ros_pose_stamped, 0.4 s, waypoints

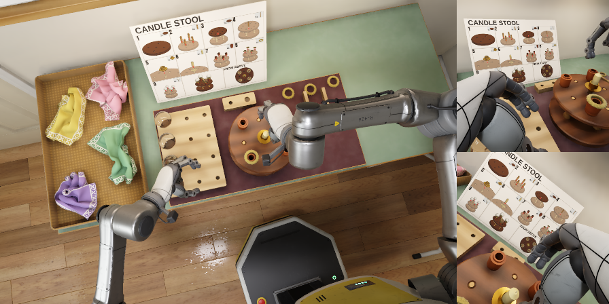R 606 33 226, 4 3 -100, 100 -2 4, 58, tips 13 13 134, 26 87 135, 7 88 135, -11 43 71. L 530 282 192, -13 -60 -79, -98 20 0, 55, tips 13 -15 134, 26 -86 135, 7 -86 136, -11 -43 71. Base. Camera 423 217 1087, 17 -6 -98, -30 -95 0
right_pose: {position: {x: 0.6065, y: 0.0331, z: 0.2262}, orientation: {x: 0.712, y: 0.702, z: 0.027, w: 0.003}}
right_gripper: {position: 0.0578}
right_thumb: {thumb_x: 0.0125, thumb_y: 0.0135, thumb_z: 0.1337}
right_index: {index_x: 0.0257, index_y: 0.0871, index_z: 0.1350}
right_middle: {middle_x: 0.0066, middle_y: 0.0879, middle_z: 0.1354}
right_ring: {ring_x: -0.0106, ring_y: 0.0433, ring_z: 0.0708}
left_pose: {position: {x: 0.5297, y: 0.2822, z: 0.1922}, orientation: {x: 0.597, y: -0.733, z: 0.205, w: 0.253}}
left_gripper: {position: 0.0555}
left_thumb: {thumb_x: 0.0127, thumb_y: -0.0147, thumb_z: 0.1341}
left_index: {index_x: 0.0258, index_y: -0.0864, index_z: 0.1351}
left_middle: {middle_x: 0.0072, middle_y: -0.0862, middle_z: 0.1356}
left_ring: {ring_x: -0.0107, ring_y: -0.0433, ring_z: 0.0710}
base: {forward: 0.0000, left: 0.0000, turn_left: 0.000}

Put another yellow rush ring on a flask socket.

right_pose: {position: {x: 0.7028, y: -0.0728, z: 0.1945}, orientation: {x: 0.623, y: 0.782, z: 0.015, w: 0.002}}
right_gripper: {position: 0.0576}
right_thumb: {thumb_x: 0.0126, thumb_y: 0.0131, thumb_z: 0.1337}
right_index: {index_x: 0.0257, index_y: 0.0873, index_z: 0.1350}
right_middle: {middle_x: 0.0065, middle_y: 0.0882, middle_z: 0.1351}
right_ring: {ring_x: -0.0106, ring_y: 0.0432, ring_z: 0.0707}
left_pose: {position: {x: 0.5294, y: 0.2827, z: 0.1921}, orientation: {x: 0.597, y: -0.733, z: 0.205, w: 0.253}}
left_gripper: {position: 0.0554}
left_thumb: {thumb_x: 0.0121, thumb_y: -0.0146, thumb_z: 0.1340}
left_index: {index_x: 0.0258, index_y: -0.0857, index_z: 0.1351}
left_middle: {middle_x: 0.0072, middle_y: -0.0858, middle_z: 0.1355}
left_ring: {ring_x: -0.0107, ring_y: -0.0441, ring_z: 0.0706}
base: {forward: 0.0000, left: 0.0001, turn_left: 0.000}
